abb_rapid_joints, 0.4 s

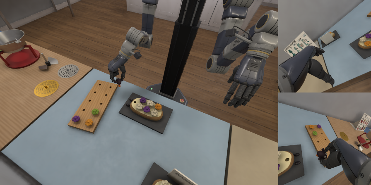R joints -7 17 -5 102 -23 -89 50, 512 -191 129, 8 10 -99, 76 -66 -1, 10, tips 15 30 124, 15 65 125, 6 45 63, -10 43 56, -22 42 51. L joints 16 35 4 114 11 -114 -13, 470 295 269, 0 0 -100, -100 0 0, 96, tips 15 12 123, 21 -106 124, 4 -106 125, -13 -107 122, -28 -104 102. Torso joints 645. Base. Camera 926 132 663, -57 -27 -78, -45 89 2
T_ROB_R: MoveAbsJ [-6.7,16.9,-5.0,101.7,-22.8,-89.2,49.6], vmax, fine, tool0;
T_ROB_R: g_MoveTo 10.1;
T_ROB_R: Set_thumb [15.1,30.1,124.4];
T_ROB_R: Set_index [15.2,65.4,125.0];
T_ROB_R: Set_middle [6.2,45.0,62.6];
T_ROB_R: Set_ring [-10.2,43.0,55.9];
T_ROB_R: Set_little [-21.8,41.9,51.3];
T_ROB_L: MoveAbsJ [16.4,35.3,4.4,114.2,10.7,-114.0,-13.2], vmax, fine, tool0;
T_ROB_L: g_MoveTo 96.0;
T_ROB_L: Set_thumb [15.0,12.0,123.1];
T_ROB_L: Set_index [21.1,-105.7,124.2];
T_ROB_L: Set_middle [4.0,-106.2,125.3];
T_ROB_L: Set_ring [-12.6,-106.9,121.5];
T_ROB_L: Set_little [-28.2,-104.4,102.2];
Set_torso [645.2];
Set_base [0.0,0.0,0.0];

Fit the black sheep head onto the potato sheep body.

T_ROB_R: MoveAbsJ [-7.6,19.2,-7.3,98.8,-16.3,-84.8,38.3], vmax, fine, tool0;
T_ROB_R: g_MoveTo 0.0;
T_ROB_R: Set_thumb [16.1,44.2,119.5];
T_ROB_R: Set_index [17.2,51.8,121.2];
T_ROB_R: Set_middle [6.2,44.4,62.5];
T_ROB_R: Set_ring [-10.2,43.5,55.6];
T_ROB_R: Set_little [-21.2,41.4,51.5];
Set_base [-0.1,-0.2,0.0];
